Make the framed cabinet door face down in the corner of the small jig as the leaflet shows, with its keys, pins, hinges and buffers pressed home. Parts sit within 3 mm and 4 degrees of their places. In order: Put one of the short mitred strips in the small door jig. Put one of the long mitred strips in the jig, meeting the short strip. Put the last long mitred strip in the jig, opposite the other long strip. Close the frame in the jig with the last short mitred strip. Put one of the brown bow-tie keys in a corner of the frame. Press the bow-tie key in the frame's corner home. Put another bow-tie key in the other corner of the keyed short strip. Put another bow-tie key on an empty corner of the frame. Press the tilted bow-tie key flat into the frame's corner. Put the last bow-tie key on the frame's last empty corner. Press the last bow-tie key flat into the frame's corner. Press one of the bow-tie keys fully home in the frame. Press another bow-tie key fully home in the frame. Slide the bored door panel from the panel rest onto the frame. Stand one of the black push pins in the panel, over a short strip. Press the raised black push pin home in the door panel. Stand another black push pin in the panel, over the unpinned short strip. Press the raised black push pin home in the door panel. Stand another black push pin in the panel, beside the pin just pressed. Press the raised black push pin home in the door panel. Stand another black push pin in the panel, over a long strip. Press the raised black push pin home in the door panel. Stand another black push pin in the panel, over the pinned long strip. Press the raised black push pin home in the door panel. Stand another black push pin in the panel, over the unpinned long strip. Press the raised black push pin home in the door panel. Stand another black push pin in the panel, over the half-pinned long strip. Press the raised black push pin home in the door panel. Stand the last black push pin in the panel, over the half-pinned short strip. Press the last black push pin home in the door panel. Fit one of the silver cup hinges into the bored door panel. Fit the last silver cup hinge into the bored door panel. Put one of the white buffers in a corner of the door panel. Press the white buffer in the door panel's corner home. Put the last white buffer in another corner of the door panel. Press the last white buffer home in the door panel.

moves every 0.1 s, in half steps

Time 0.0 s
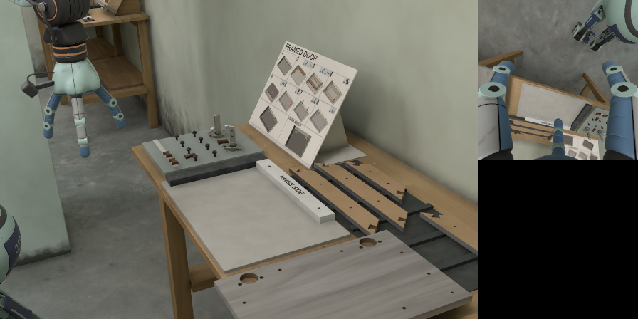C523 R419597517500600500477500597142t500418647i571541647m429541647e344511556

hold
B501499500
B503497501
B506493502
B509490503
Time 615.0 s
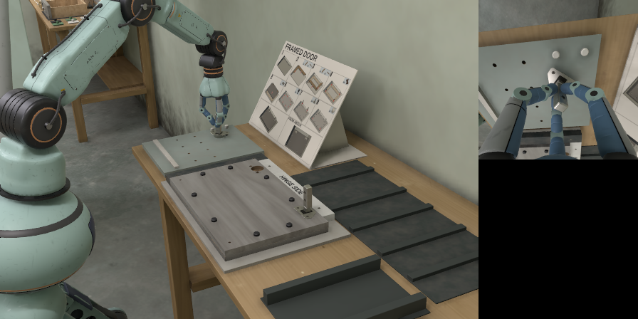C523 R472657686500600500598500479010t500490645i510508645m484505646e427553624

Rt499504498i491496496
Rt499504498m515497493
Rt499504498m515497493
Rt499504498m516497493
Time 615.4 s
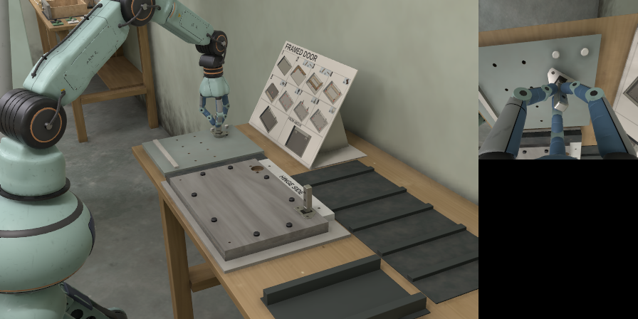C523 R472657686500600499598500479010t500490645i511507646m485506646e427553624

Rt499504498i490496495m516498493
Rt499503498
Rt499503498
Rt499503498m516497492
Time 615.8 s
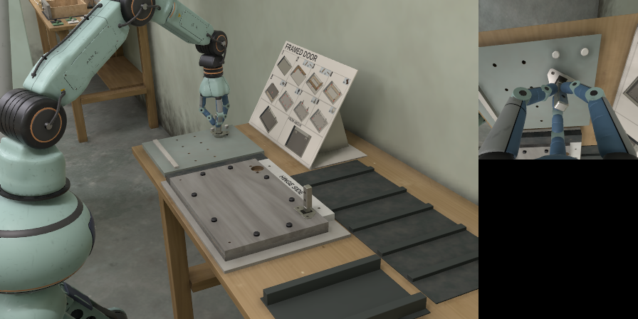C523 R472657686500600500598500479010t500490645i511507646m485507646e427553624

Rt499503499
Rt499503499
Rt499503498i489496494
Rt499504498i488496494m517497492
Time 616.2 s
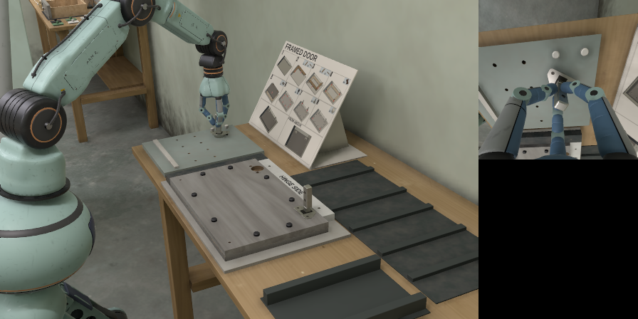C523 R472657686500600500598500479010t500490645i512506646m486507645e427553624

Rt499504498
Rt499504498
Rt499504498i487496493m518497491
Rt499504498
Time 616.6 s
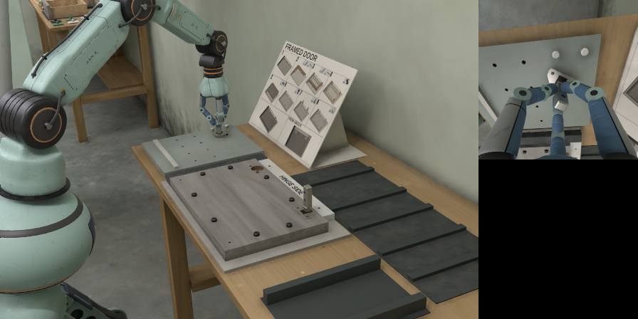C523 R472657686500600500598500479010t500490645i512506646m486507645e427553624

R500496500t499504498i486496493
R500484500t499504498m519496490
R502470500500498500500t499504498i485496492
R503464497500490500500t499504498i484496492
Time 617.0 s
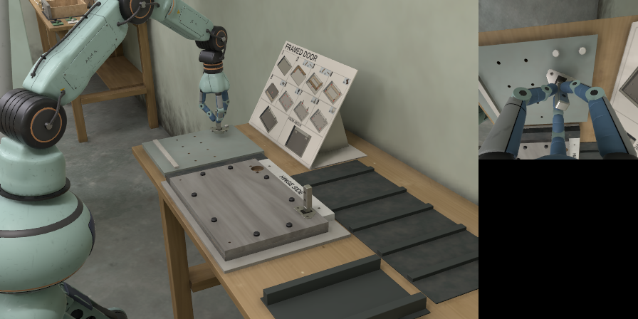C523 R472653686500600500598500480010t500490645i512506646m487508645e426551623

R505466488500482500500t499504498
R511472468500474500500t499505498i482495491m520495490
R518480450500468500500t499505498
R522488439500464500500t499505498m519496490
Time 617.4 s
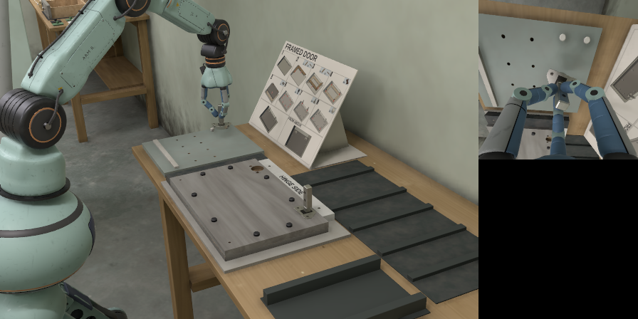C523 R475647678500600500600500502010t500491645i512506646m487508645e426546619

R520494439498464500500t499505497
R517496446498464500500t499505497
R516498457500464500500t499504498
R513500460500464500500t499504498
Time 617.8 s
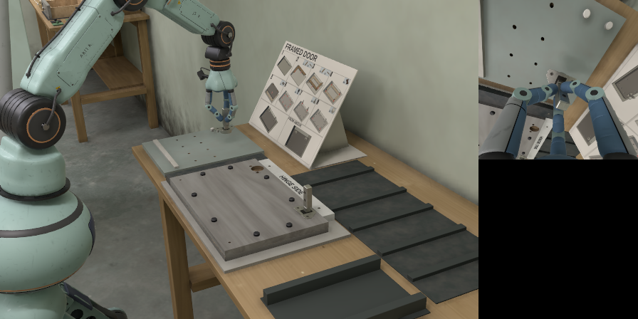C523 R479647667500600500596500529010t500491645i512506646m487508645e427541612

R513500462500464500500t499504498i481496490
R512500464498464500500t499504498
R514502464498464500500t499504498
R514500467500466500500t499504498i482496491
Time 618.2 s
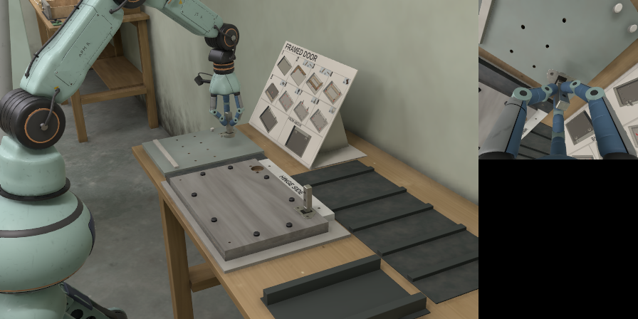C523 R482647659500600500584500554010t500491645i512506646m487508645e428539608

R513498468500466500500m519496490
R512498466500464500500t499503498i481496490
R512500466500464500500t499503498
R512500466500464500500t499503499
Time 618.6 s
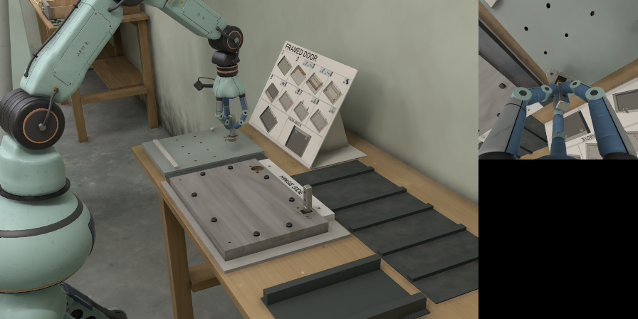C523 R485647651500600500566500575010t500491645i512506646m487508645e428537605

R512498466500464498500t499503499i481497491
R514500466498464499500t499503499
R516500465498464500500
R517500463500464502500t499503499i481497490
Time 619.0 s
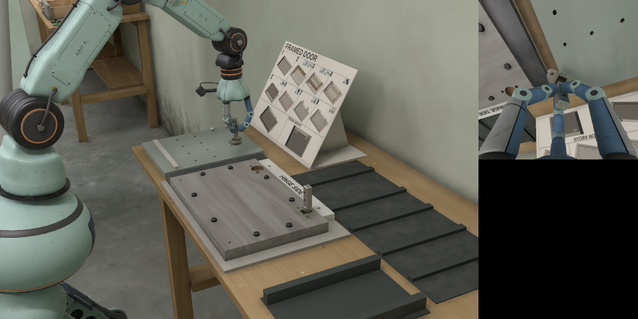C523 R488647644500600500543500590010t500491645i512507646m487508645e429536601

R519500460500464500500t499503499
R518500458498466500500
R518500456499464502500t499503498
R521502453499464502500t499503498
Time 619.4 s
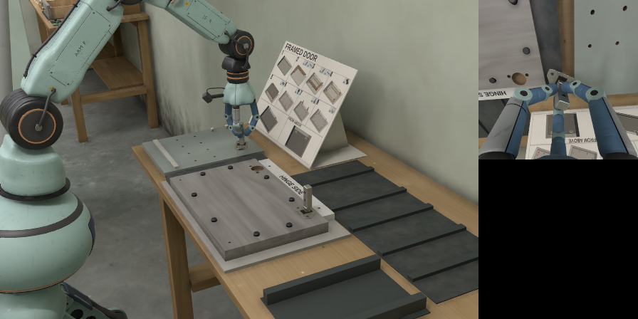C523 R492647634499600499517501598010t500491645i512507646m487508645e431536597

R523502451499464502500
R525502450500464502500
R527502452500464502500
R529502449499464502500
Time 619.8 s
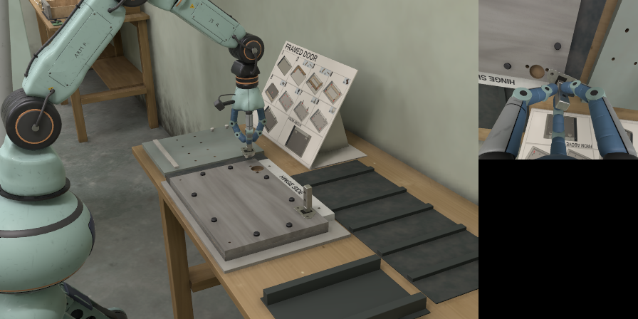C523 R498647624498600499490501599010t500491645i512507646m487508645e434536593

R527502452499466502500t499502499
R522504457499468502500
R520504464498474500500
R514502474500482500500
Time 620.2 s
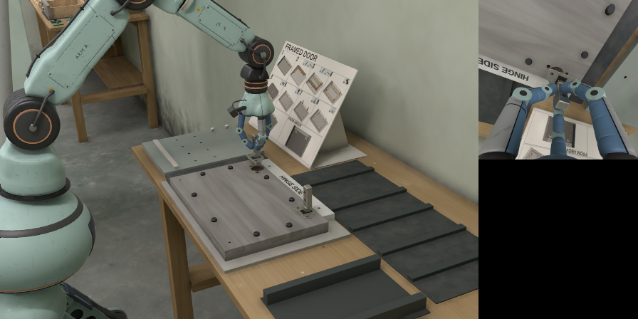C523 R503648615497600498469501595010t500491645i512507646m487508645e437538590

R510500481500488500500
hold
R501500498500498500500
hold
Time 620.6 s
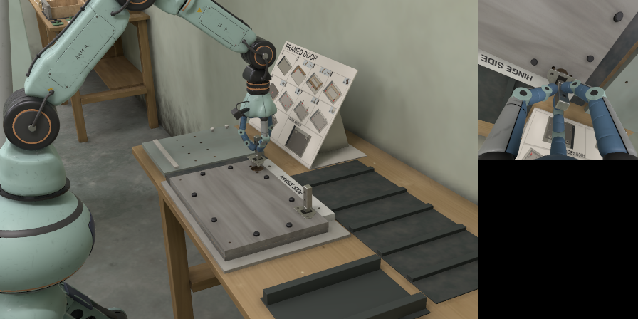C523 R503648613496600498464501593010t500491645i512507646m487508645e437538589

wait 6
R500500500
R500502500500502502500
R500506500499504502500
R500508500499504502500
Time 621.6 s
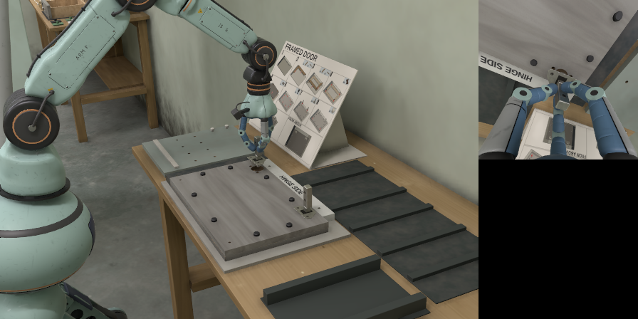C523 R503648613496600498466501594010t500491645i512507646m487508645e438538589

R500508500500504502500
R500508500501504504500
R498508500501504504500
R498508499
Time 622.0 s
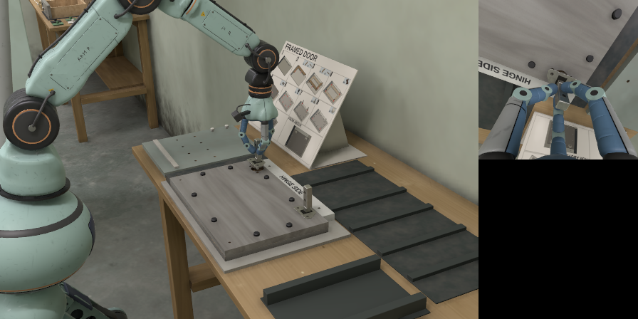C523 R503651613493600498469500595010t500491645i512507646m487508645e439540589

R500506498500502500500i480496490
hold
hold
R500500500
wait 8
R500500500
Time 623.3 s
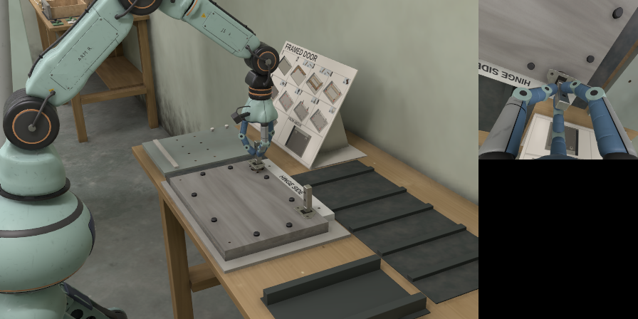C523 R503652613493600498470500595010t500491645i512507646m487508645e440540589

R500502500499502502500
R502504500
R502504501
R500504500
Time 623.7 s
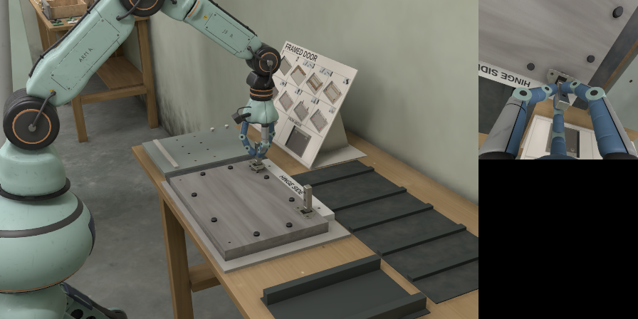C523 R503652613492600497470500596010t500491645i512507646m487508645e440541590

R500504500
R500504500i480496489
R500504500
R500504500
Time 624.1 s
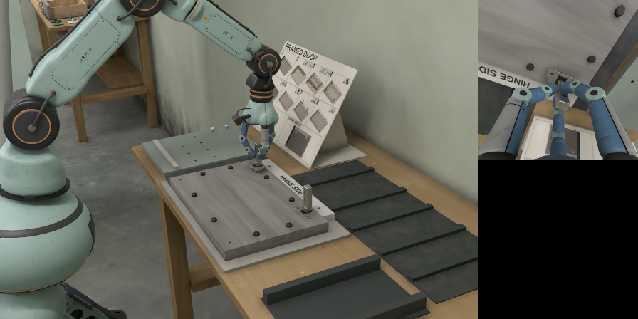C523 R503653613492600497470500596010t500491645i512507646m487508645e441542590

R500504500
R500504500
hold
R500502500
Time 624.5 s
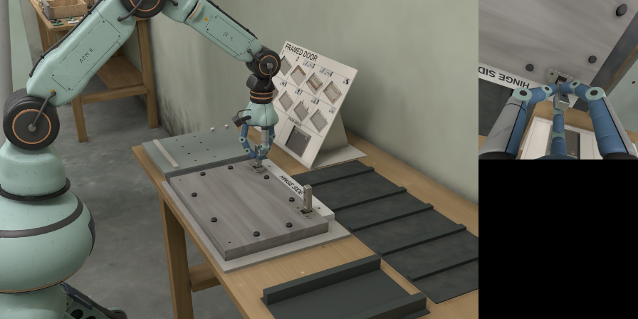C523 R503654613492600497470500596010t500491645i512507646m487508645e441542590

R500504500
R500504500
R500504500
R500504500
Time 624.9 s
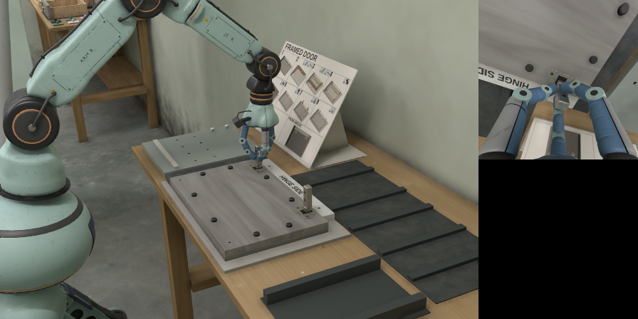C523 R503655613492600497470500596010t500490645i512506646m487508645e441542590

R500504500
hold
R500500500
hold
hold
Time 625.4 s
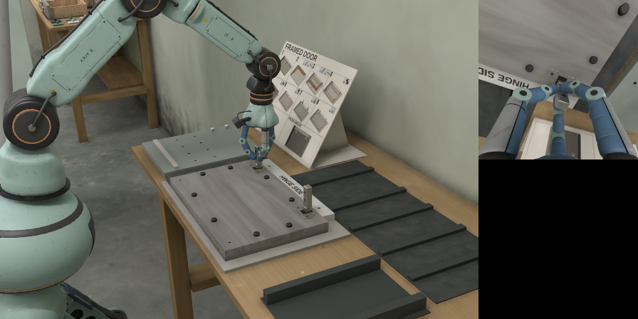C523 R503655613492600498470500596010t500490645i512506646m487508645e441542590

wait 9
Rt500508496i472492481m527491482
Rt500510495i470490479m529489480
hold
Ri470491480m528490481
hold
Ri471492480
hold
Rt500508496
Rm528491481
hold
hold
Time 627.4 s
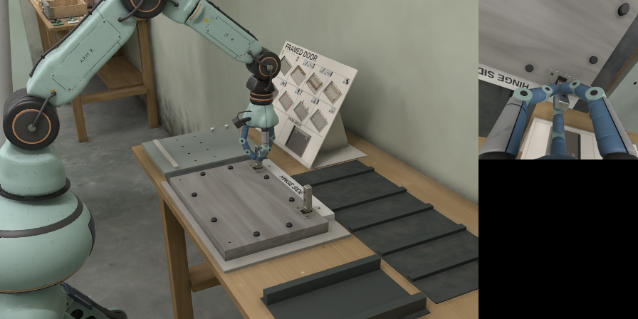C523 R503655613492600498470500595009t500491645i512506645m487508645e441542590

R500506500m528491482
R500512500
R500514500i471493481
R500516502
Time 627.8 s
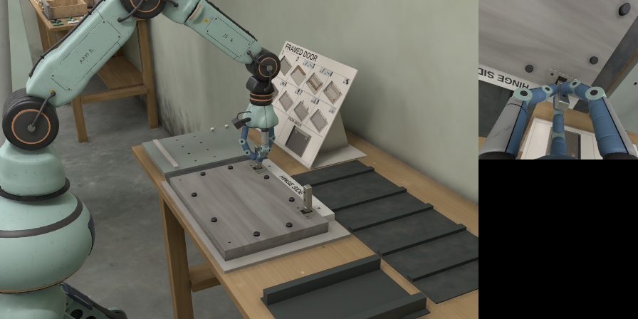C523 R503655612492600498470500596008t500491645i512506645m487507644e442543590

Rt500507496
R500518500t500516489i476487483m522487485
hold
hold
R499516502t500514492i475492484m523488485
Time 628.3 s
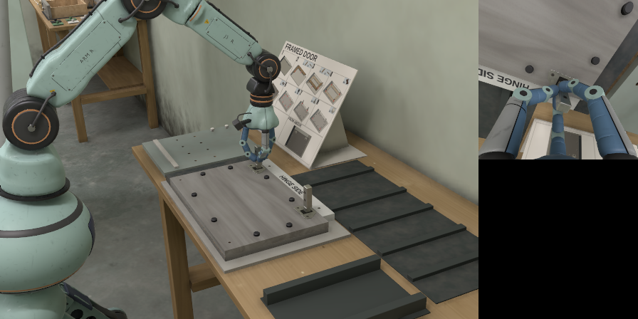C523 R503656612492600498470500596006t500493643i512502644m487506644e442543590

hold
R499518504
hold
R499518502i476491485m522489486
hold
R499520502
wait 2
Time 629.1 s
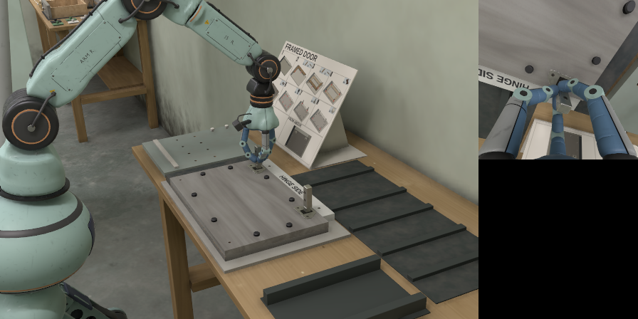C523 R504657612493600498471500596006t500493643i512501644m488505643e442543590

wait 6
R499508502t500508496i486496493m513494494
R497512503t500501500i498499500m501499500
Rt500498500i502501500m499501500
R497510503t500496500i503503500m497502500
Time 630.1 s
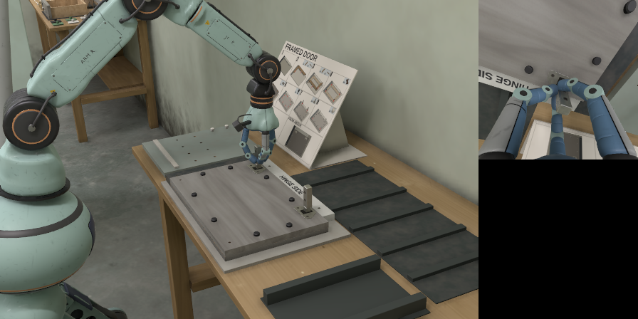C523 R504657612492600498470500596009t500492644i514500644m486505644e442543590

Rt500488501i508508501m492507501
R499498502t500483502i510510502m488510502
Ri507509502m491507502
R500496500t500493501i503506501m498502501
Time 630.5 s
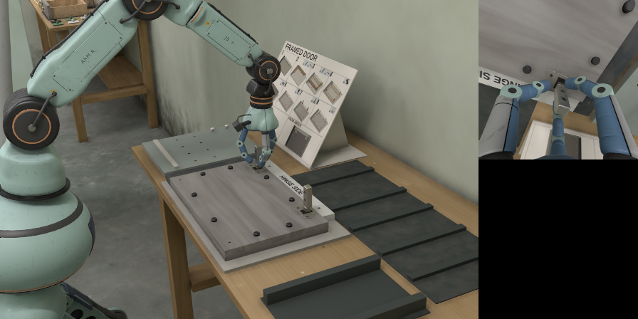C523 R503657613492600497470500595035t500476645i522509646m476513645e442543590

Rt500498501m501500501
hold
R500500500
Ri500501500
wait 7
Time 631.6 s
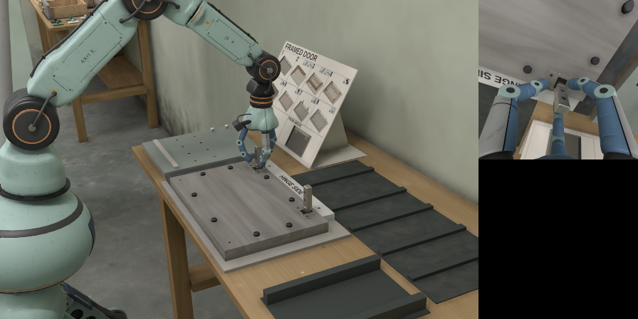C523 R503657613492600497470500596037t500474646i523513646m477513646e442543590

R500486500
R500470500
R502452500
R502438500
